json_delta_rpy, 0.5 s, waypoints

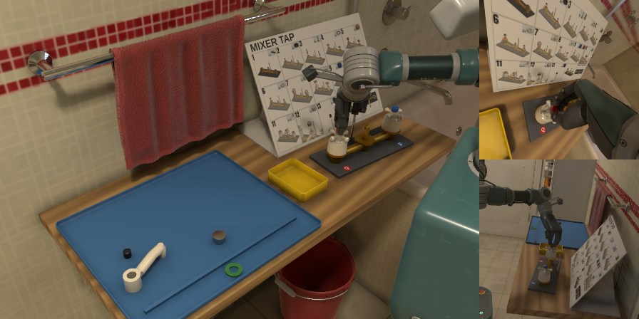R 419 -457 114, 0 0 -100, 42 -91 0, 9, tips 15 33 125, 24 59 125, 6 55 125, -10 43 56, -22 42 51. Base. Camera 49 486 698, 48 -67 -57, -81 -58 1

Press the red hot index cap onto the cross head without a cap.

{"arm": {"position": {"x": -0.7, "y": -0.3, "z": -3.6}, "grip": 0.00, "thumb": {"thumb_x": 2.1, "thumb_y": 12.2, "thumb_z": -3.3}, "index": {"index_x": -1.9, "index_y": -8.8, "index_z": -3.0}, "middle": {"middle_x": 0.1, "middle_y": -4.5, "middle_z": -1.8}, "ring": {"ring_x": -0.4, "ring_y": -0.4, "ring_z": -0.4}, "little": {"little_x": 0.4, "little_y": 0.0, "little_z": -0.1}}}
